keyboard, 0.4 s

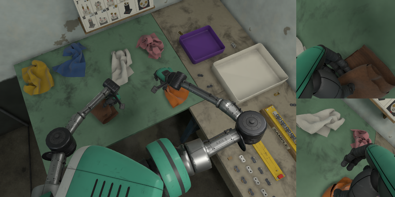R 62 1048 528, 0 100 0, -44 0 90, 46, tips 15 17 124, 24 77 125, 7 77 125, -10 41 66, -22 39 60. L -229 1170 456, -63 73 -26, -56 -66 -50, 19, tips 15 -31 124, 21 -64 126, 4 -65 125, -12 -62 121, -28 -65 109. Base. Camera 2042, 0 92 39, 100 0 0

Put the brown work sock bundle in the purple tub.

L> d7 r15 w5 i4 q1 l6 z15 thumb 0 5 0 index 0 -5 0 middle 0 -5 0 ring 0 -7 0 little 0 -6 0
